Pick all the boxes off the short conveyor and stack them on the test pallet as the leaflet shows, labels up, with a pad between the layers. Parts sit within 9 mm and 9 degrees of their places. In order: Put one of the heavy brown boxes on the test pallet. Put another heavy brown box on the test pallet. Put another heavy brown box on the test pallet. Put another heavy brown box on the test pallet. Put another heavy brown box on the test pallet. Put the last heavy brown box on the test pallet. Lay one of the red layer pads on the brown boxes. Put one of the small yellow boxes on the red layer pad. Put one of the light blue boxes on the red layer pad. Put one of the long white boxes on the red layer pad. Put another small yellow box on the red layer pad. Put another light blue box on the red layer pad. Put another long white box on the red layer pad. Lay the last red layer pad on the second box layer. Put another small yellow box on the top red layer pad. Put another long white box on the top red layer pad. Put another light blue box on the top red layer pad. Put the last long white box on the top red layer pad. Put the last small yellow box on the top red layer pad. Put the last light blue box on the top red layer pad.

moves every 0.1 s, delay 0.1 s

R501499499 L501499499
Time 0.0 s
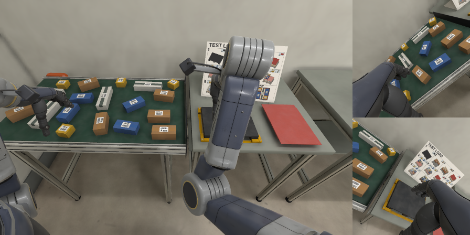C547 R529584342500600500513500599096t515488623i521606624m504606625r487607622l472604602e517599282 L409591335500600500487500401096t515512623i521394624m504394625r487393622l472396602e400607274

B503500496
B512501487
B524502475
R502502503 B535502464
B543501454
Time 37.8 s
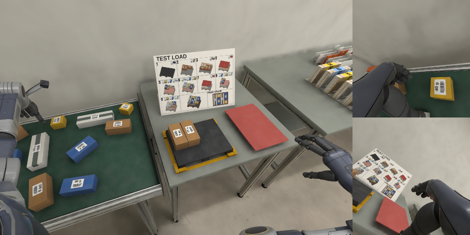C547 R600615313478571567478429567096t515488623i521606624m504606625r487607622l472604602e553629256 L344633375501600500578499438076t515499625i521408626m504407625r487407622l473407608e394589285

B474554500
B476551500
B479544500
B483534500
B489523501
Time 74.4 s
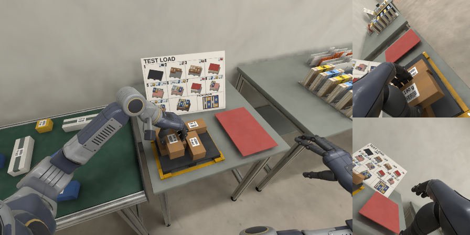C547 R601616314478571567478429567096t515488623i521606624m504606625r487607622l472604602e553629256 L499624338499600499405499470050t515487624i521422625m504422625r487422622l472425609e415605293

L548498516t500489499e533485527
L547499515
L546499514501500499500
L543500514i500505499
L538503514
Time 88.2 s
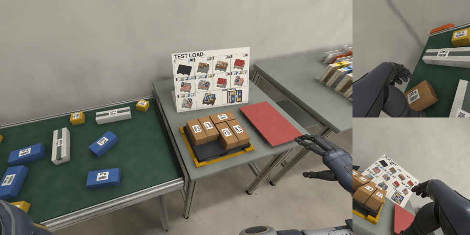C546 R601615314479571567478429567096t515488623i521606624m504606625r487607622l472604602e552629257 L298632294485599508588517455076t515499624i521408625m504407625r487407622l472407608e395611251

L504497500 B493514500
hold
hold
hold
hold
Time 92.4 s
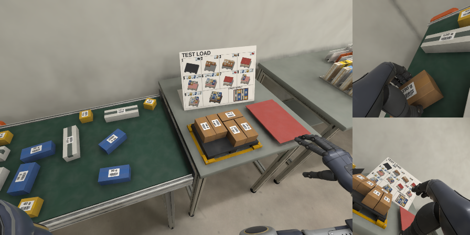C547 R601616314478571567478429567096t515488623i521606624m504606625r487607622l472604602e553629257 L298649294485599508588517455050t516486625i521422626m504422625r488421621l473421609e400615252

L501496499t500484498i500509499
L501492499t500486498i500508499m500504499l500501500
L501483499t500487498
L502474499i500507499
L508467500500501501500t500487498
L519463501500502500500
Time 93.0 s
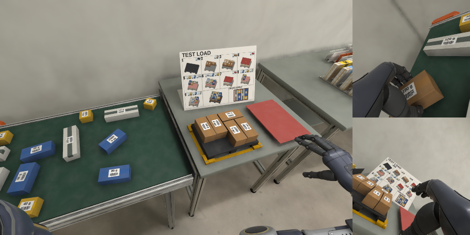C547 R601615314478571567478429567096t515488623i521606624m504606625r487607622l472604602e553629257 L298642294485599508588517455050t515487624i521422625m504422625r488421622l472421609e400614252

L532469503500504500500t500486498
L544482505500505500500
L552492506500506499500e528521493
L555496507500506499500
L555497507500506499500
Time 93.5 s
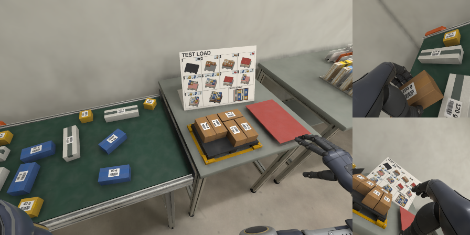C547 R601615314478571567478429567096t515488623i521606624m504606625r487607622l472604602e553629257 L319631297485598509584518448050t515487624i521422625m504422625r488421622l472421609e412623249

L553498509500506499500
L552498509500506500500
L553499509500507500500
L554499508500507499500
L554499508500506499500
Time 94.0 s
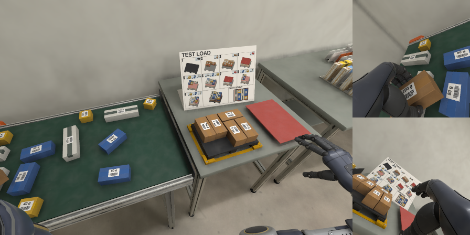C547 R601615314478571567478429567096t515488623i521606624m504606625r487607622l472604602e553629257 L345630301485598510578518440050t515487624i522422625m504422625r488421622l472421609e426630248

L553499507500506499500
L554499508500506499500
L554498508500506500500
L554497508500507499500
L553497508500507499500
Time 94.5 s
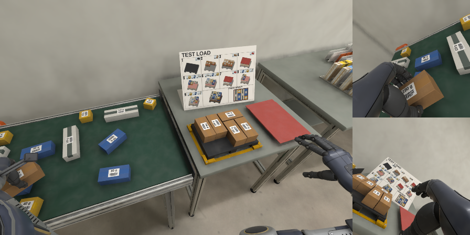C547 R601615314478571567478429567096t515488623i521606624m504606625r487607622l472604602e553629257 L377629306487598512570518431050t515487624i522422625m504422625r488421622l472421609e448633243

L552499508500506500500
L552499508500506500500
L553499508500506499500e530493484
L553498507500506499500
L553497507500506500500
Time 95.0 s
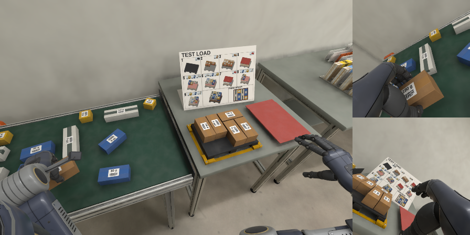C547 R601616314478571567478429567096t515488623i521606624m504606625r487607622l472604602e553629257 L405629311489598513562518424050t515487624i522422625m504422625r488421622l472421609e466630234

L553497508500506500500
L551498509500506499500
R499499499 L550499508500506499500e502496485
L550499507500506499500
L550498507500506500500t500487499m501503500
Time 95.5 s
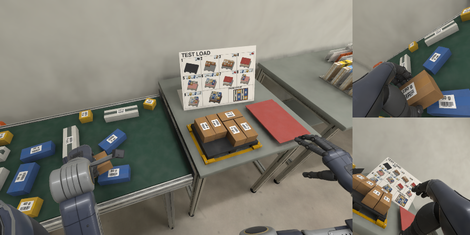C547 R601616314478571567478429567096t515488623i521606624m504606625r487607622l472604602e552629257 L431628315490598514554517418050t515487624i522422625m504422625r488421622l472421609e469627225

L550498507500506500500e487503500
L548498507500506500500
L546498506500506499500
L543498506500505499500e485509523
L542499506499505500500t500488498e510502514
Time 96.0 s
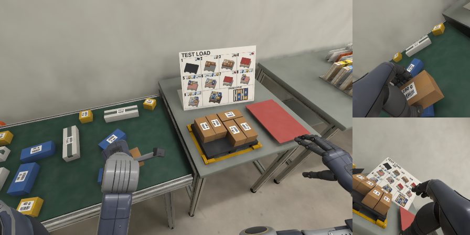C547 R600616314478571567478429567096t515488623i521606624m504606625r487607622l472604602e552629257 L461627319492598516544518412050t515487625i522422625m505422626r488421622l472422609e460631230

L542499507499505500500
L547498508500506499500
L551498507501506499500
L549498506501506499500
L543498506501505500500
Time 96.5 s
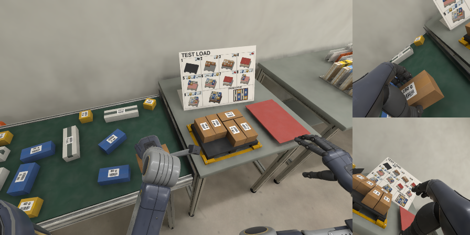C547 R600616314478571567478429567096t515488623i521606624m504606625r487607622l472604602e552629256 L486627324493599516535517408050t515487624i522422625m505422626r488421622l472422609e479625230

L535498505501504500500
L527498503500504499500
L518498501500503499500e509496503
L511499500
L505499500
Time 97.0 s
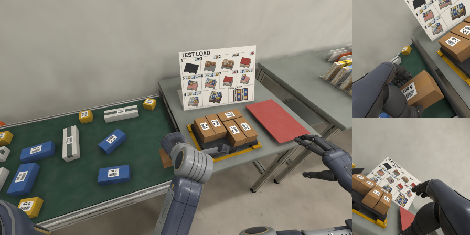C547 R600616314478571567478429567096t515488623i521606624m504606625r487607622l472604602e552629257 L502626326494598516529517406050t515487624i522422625m505422626r488421622l472422609e486621230

hold
hold
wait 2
L498499499
L497500499
hold
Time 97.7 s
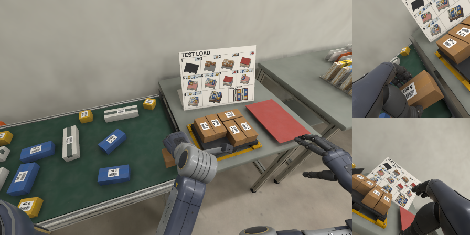C547 R600616314478571567478429567096t515488623i521606624m504606625r487607622l472604602e552629257 L503626326494598516529517406050t515487624i522422625m505422626r488421622l472422609e487621230

hold
hold
B502496500
B507486500
B513474500
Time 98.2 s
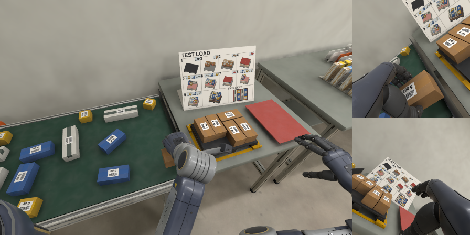C546 R601615314479571567478429567096t515488623i521606624m504606625r487607622l472604602e554629257 L503627326495598517530517406050t515487624i522422625m505422626r488421622l472422609e488621231

B519462500
B524453500
B526448499
B526447499
B525450500
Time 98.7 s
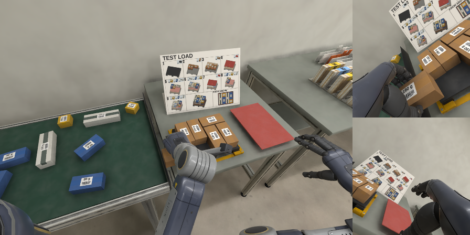C547 R600616314478571567478429567096t515488623i521606624m504606625r487607622l472604602e549629255 L502627326494599516529517406050t515487624i522422625m505422626r488421622l472422609e483621229

L497498498 B522458500
B516468500
B510479500
hold
hold
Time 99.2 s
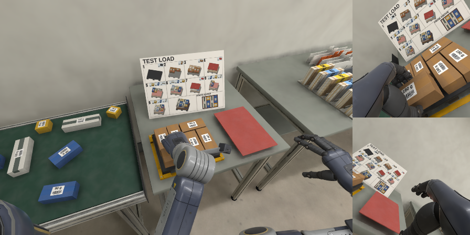C547 R599616314478571567478429567096t515488623i521606624m504606625r487607622l472604602e550629255 L501627326494598516529517406050t515487624i522422625m505422626r488421622l472422609e484621229

hold
hold
hold
hold
hold
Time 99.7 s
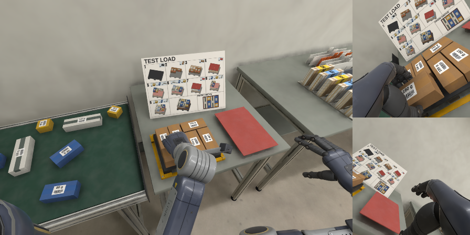C547 R600616314478571567478429567096t515488623i521606624m504606625r487607622l472604602e552629257 L502627326494599516529517406050t515487624i522422625m505422626r488421622l472422609e486621230

hold
Lt501488499m499504499
hold
hold
L499503499
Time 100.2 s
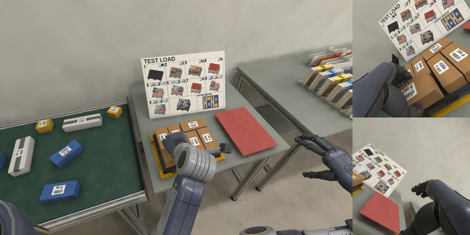C547 R600616314478571567478429567096t515488623i521606624m504606625r487607622l472604602e552629257 L502627326494598516529517406050t516487624i522422625m504422625r488421622l472422609e486621230

L499507499
L498513500
L498517500
L498518499500501499500
L498515499
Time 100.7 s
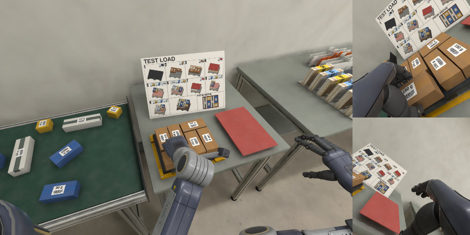C547 R600616314478571567478429567096t515488623i521606624m504606625r487607622l472604602e552629257 L502633326495599516529517406050t516487624i522422625m504422625r488421622l472422609e482623230

L499509499
L500505499
hold
hold
hold
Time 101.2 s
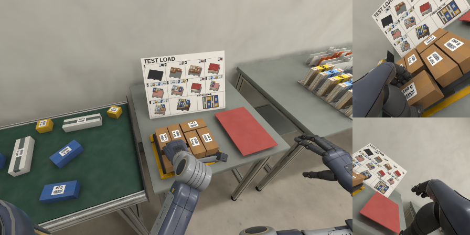C547 R600616314478571567478429567096t515488623i521606624m504606625r487607622l472604602e552629257 L502638326495599516529517406050t516487624i522422625m504422625r488421622l472422609e479625229

L499502501
L499505503
L499507503t499487499m501503499r499501500
L499506502
L499504500
L499502499
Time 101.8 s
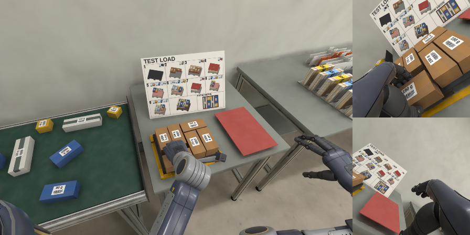C547 R600616314478571567478429567096t515488623i521606624m504606625r487607622l472604602e552629257 L502640328495599516529517406050t515487624i522422625m504422625r487421622l472422609e478625230

hold
hold
L499501499t500493500i500503500m500502500
Lt500501500i500501500m500501500r500501500e499501503
Lt500502500i500499500m500498500r500498500l500498500
Lt500503500i500497500m500497500r500497500
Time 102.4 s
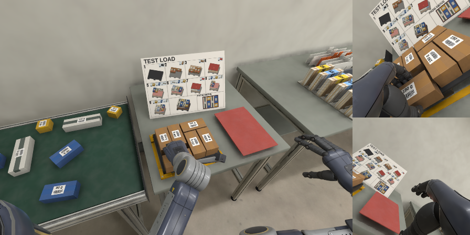C547 R600616314478571567478429567096t515488623i521606624m504606625r487607622l472604602e552629257 L502641328495599516529517406052t515488625i522421626m504421625r487421622l472421609e477625230

Li500497500m500497500r500496500l500496500
Lt500502500
Lt500501500m500498500
Lm500498500
Lm500498500
Lm500498500
Lm500498500
hold
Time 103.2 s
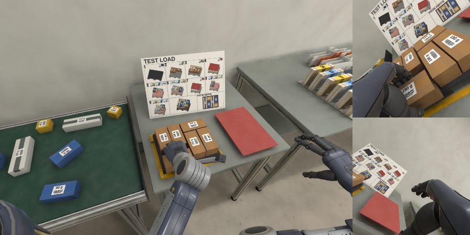C547 R600616314478571567478429567096t515488623i521606624m504606625r487607622l472604602e552629257 L502641328495599516529517406058t515491625i522418626m504417625r487417622l472417609e477626230

hold
L499498499503500501500
L499497499506500502500
L499496498509500503500i500499500l500498500
L498496498511500503500t500499500m500501500
L499496497511500503500r501500500l500498500e475509504
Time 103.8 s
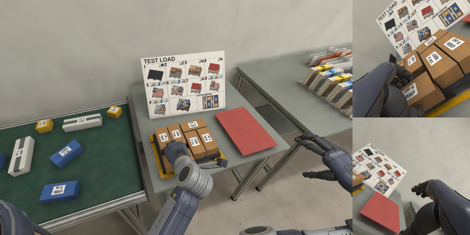C547 R600616314478571567478429567096t515488623i521606624m504606625r487607622l472604602e552629257 L502640328491595528528530409059t515491625i522418626m504416625r487417622l472416609e470628229

L498496497511500503500
L499497497509500503500t500498500
L499497499507500502500
L498498503504500501500
L497499506502500501500
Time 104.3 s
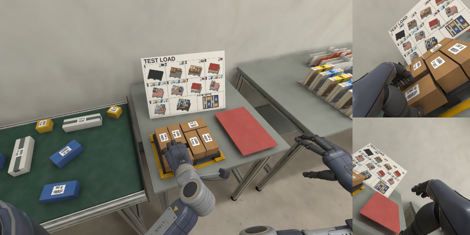C547 R600615314478571567478429567096t515488623i521606624m504606625r487607622l472604602e552629257 L502638328487590542526544414058t515491625i522417626m504417625r488417622l472415609e461631231

L496499507
L496499507t500498500
L496500506
L496500505
Lt499498499
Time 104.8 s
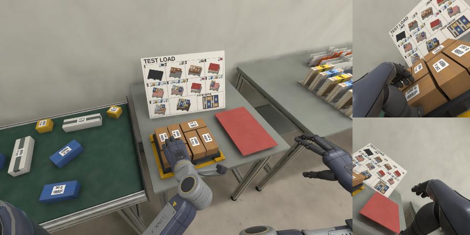C547 R600615314478571567478429567096t515488623i521606624m504606625r487607622l472604602e552629257 L500638332486589543526545415057t515490625i522417626m504417625r488417622l472415609e463630232

hold
hold
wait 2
Lt500500501e510495491
Le517492484
Le518491484
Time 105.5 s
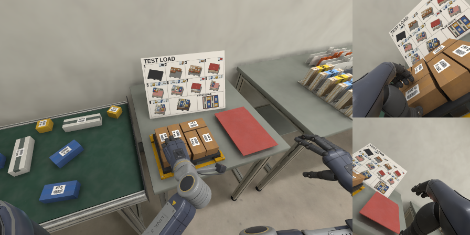C547 R600616314478571567478429567096t515488623i521606624m504606625r487607622l472604602e552629257 L500638332487589543526545415057t515489624i522417626m504417625r488417622l472415609e465630230

Le518491485
Re502502493 Li499500500
Re504505484 Le506496496
Re505506479
Re505505480
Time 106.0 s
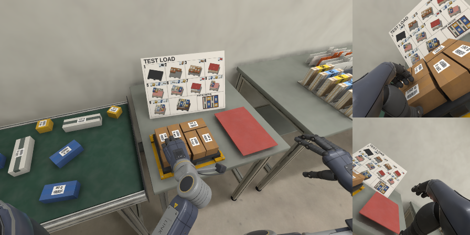C547 R600616314478571567478429567096t515488623i521606624m504606625r487607622l472604602e553630253 L500638332486589543526545415057t515489625i521417626m504417625r488417622l472415609e471626224

Re505504482
Re505503484
Re504503486
Re504502488
Re504501489
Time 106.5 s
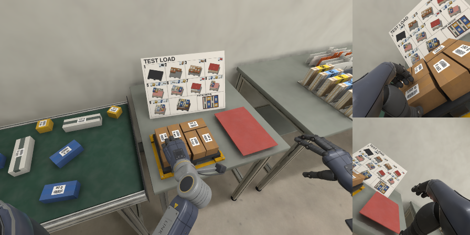C547 R600616314478571567478429567096t515488623i521606624m504606625r487607622l472604602e556632244 L500638332487589543526545415057t515489625i521417626m504417625r488417622l472415609e472626224

Re504501490
Re504501491
Re503501491
hold
Re503500492
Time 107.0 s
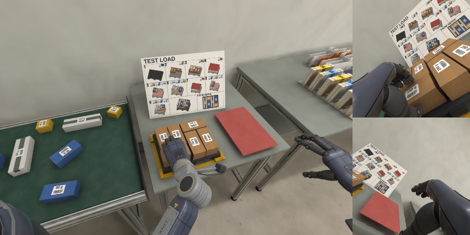C547 R600616314478571567478429567096t515488623i521606624m504606625r487607622l472604602e558633239 L500638332487589543526545415057t515489625i521417626m504417625r488417622l472415609e472626224

R498500499t500508501i500492501m500492500r500492500l500494503 L500498498
R498501497501501500500t500511501i500488501m500488500r500488500l500491505 L500495495
R495501496501502500500t500512501i500487501m500488500r500488500 L501488494
R494503494501503500500t500512500i500489500m500488500r500488500l501494503 L500480495
R493505492502503501500t500512500i500489500m500488500r500488500l501491503 L492474494499500499500
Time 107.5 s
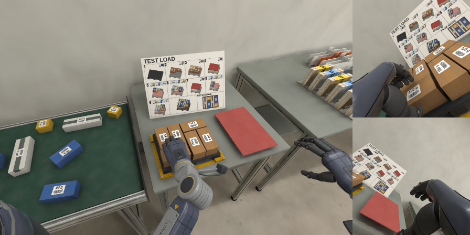C547 R600616313479570568479429567081t515499624i521594626m504595625r488596622l472597606e556633236 L500636331487589543526545415056t515489625i521417626m504417625r488417622l472415609e472625223

R491507491503504501500t500512500i500489500m500488500r500488500l501490502 L481472491498500499500e499501500
R489508490503505501500t500512500i500489500m500488500r500488500l500489501 L467479489496500499500
R488508489504506500500t500511500i500488500m500488500r500488500l500488500 L456489488495500499500
R488509489504506500500t500510500i500488500m500488500r500488500l500488500 L451496487494500498500
R489509489503506501500t500509500i500487500m500488500r500488500l500488500 L451497486494501498500
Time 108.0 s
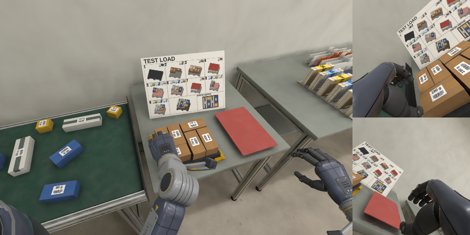C547 R595620309484566573486425565045t515516624i521576626m504577625r488577622l473581609e545633228 L488625326488592538527540412056t515489625i521417626m504417625r488417622l472415609e469626222

R489509489503505501500t500509500i500494500m500489500r500489500l500488500 L451497486494501498500e484499489
R489509489504505500500t500510500i500493500m500495500r500495500l500495500e472492489 L450498486494500498500
R489509489504506500500t500501499i500496499r500497500l500495500 L449500487494499499500
R489509489504506501500t501510497i500491498m500496499 L449500487494500499500e500499498
R489509490503505501500t500501500i500498500m500499500 L449499488494500499500
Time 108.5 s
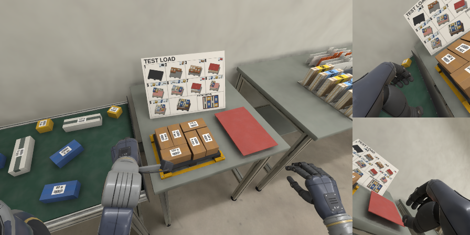C546 R589626303493560579494420560019t515529624i521562625m504564625r488563622l473566609e527628220 L458624319493596526527527408056t515489625i521417626m504417625r488417622l472415609e464626216

R489509490503505500500t501511498i500495499m500497499 L449499488494500498500
R488509489504506500500t499498502i500503501m500501501 L449500488494500498500
R488510489504506500500t499499501 L450500487494500499500
R489510489503505500500t499496501m500501500e476486500 L451500487494500499500
R489509489503505500500 L451501487494501498500
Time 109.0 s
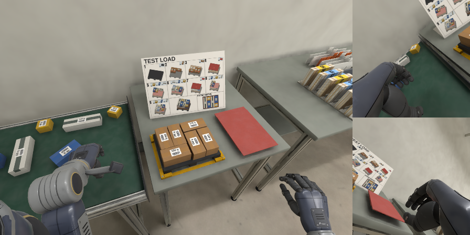C546 R584630298501555583500417555013t515533624i521560625m504562626r488563622l473564609e516622216 L434624312495598517527517405056t515489625i521417626m504417625r488417622l472415609e464629226

R489509489504506500500 L450501488494501498500
R489510489504506500500 L451500488494500498500
R490510489503505500500 L455499489494500498500
R492508490503504499500 L460498491495500499500
R494507492503504499500 L466498492496500499500
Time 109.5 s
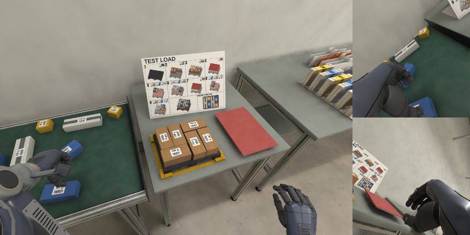C546 R579635293510550586506413550015t515532624i521561626m504562625r488563622l473564609e505614217 L408624306499600506527506404056t515489625i521417626m504417625r488417622l472415609e449633244

R495505494502503500500 L474499493496500499500
R496504495501502501500 L482500494e483498504
R498502497501501500500 L488500496499500500500
R499502498 L494499498
L499499499
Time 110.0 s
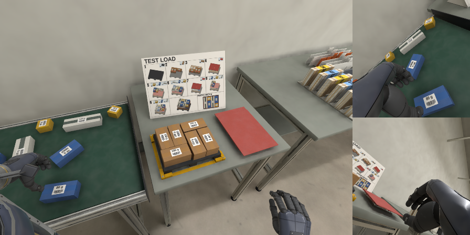C546 R576638290515547587507412546015t515532624i521561626m504562625r488563622l473564609e502611218 L394624302501600500526500404056t515489625i521417626m504417625r488417622l472415609e437632250

R501500499
hold
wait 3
L502499500
R501500499
hold
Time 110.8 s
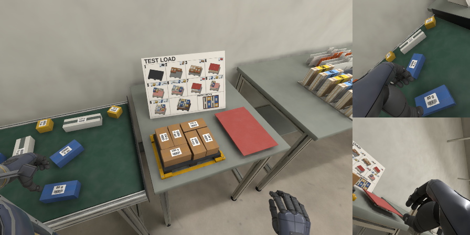C546 R576638290515547587507412546015t515532624i521561626m504562625r488563622l473564609e502611218 L394624303501600500527500404056t515489625i521417626m504417625r488417622l472415609e437632250

hold
hold
B501494507
B503483519
R503501500 B505470533
B507459546
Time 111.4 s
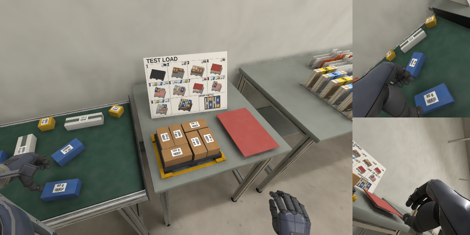C546 R577637290515547587507412546015t515532624i521561626m504562625r488563622l473564609e506611218 L395625303501600500527500404056t515489625i521417626m504417625r488417622l472415609e441632249

L505498499499500501500 B509449557
B510443565
L500500500500500500500 B511439569
B512439570
B512441568
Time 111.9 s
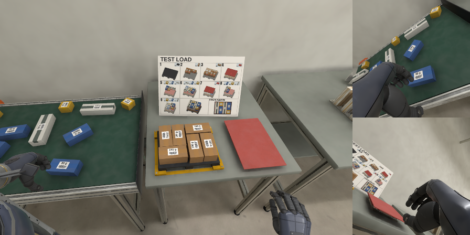C546 R577638290515547587508412546015t515532624i521561626m504562625r488563622l473564609e502611218 L394624303500600500527499404056t515489625i521417626m504417625r488417622l472415609e437632250

B511445562
B509452554
B507462543
R498499499 B504474530
B502487515
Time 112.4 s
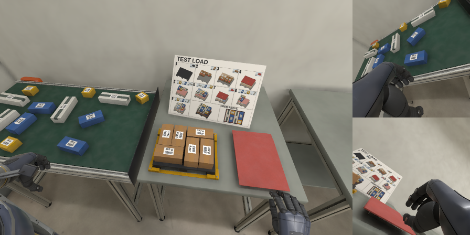C546 R576638290514547587508412546015t515532624i521561626m504562625r488563622l473564609e501611218 L394624303500600500527500404056t515489625i521417626m504417625r488417622l472415609e436632250

hold
hold
hold
hold
hold
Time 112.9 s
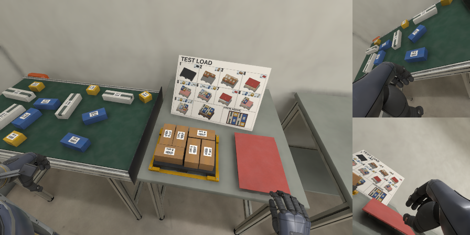C547 R577638290515547587507412546015t515532624i521561626m504562625r488563622l473564609e502611218 L394624302501600500527499404056t515489625i521417626m504417625r488417622l472415609e438632250

hold
hold
hold
L504500500500501500500
L510500502
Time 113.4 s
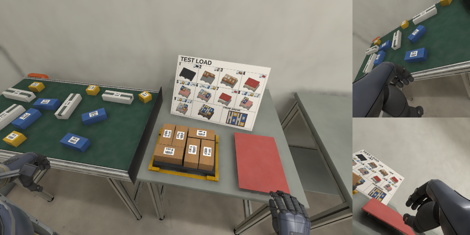C546 R577638290515547587507412546015t515532624i521561626m504562625r488563622l473564609e502611218 L394624303501600500526499404056t515489625i521417626m504417625r488417622l472415609e437632250

L518500505500503500500
L524501508500504500500
L532501512500505500500
L539501515500507500500
L544501517501508500500
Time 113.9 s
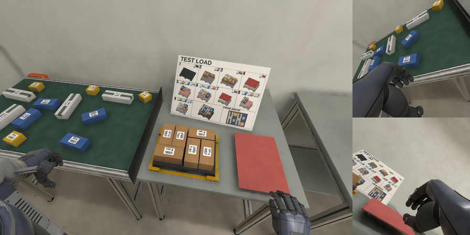C546 R577638290515547587507412546015t515532624i521561626m504562625r488563622l473564609e502611218 L405625306500600499521499402056t515489625i521417626m504417625r488417622l472415609e441633248

L546502517501508500500
L546502516500508500500
L545502516500507500500
L545502516500507500500
L545502516501508500500
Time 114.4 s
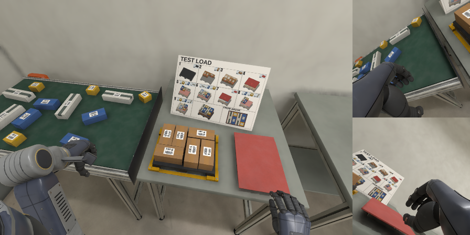C546 R576638290515547587508412546015t515532624i521561626m504562625r488563622l473564609e502611218 L429626316500600499506499400056t515489625i521417626m504417625r488417622l472415609e446633245

L545503516501508500500
L545504516500508499500
L545503515500508499500
L545503515501508500500
L539508513501506500500
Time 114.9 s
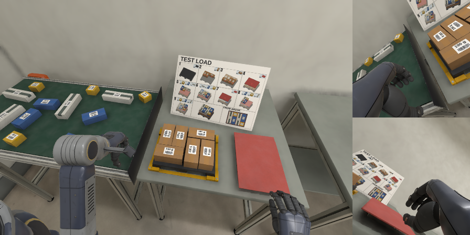C547 R576638290515547587508412546015t515532624i521561626m504562625r488563622l473564609e502611218 L456628326500600499490499401056t515489625i521417626m504417625r488417622l472415609e443633249

L531513509500505499500
L523518504
L516520501501502500500
L510518499
L506515499
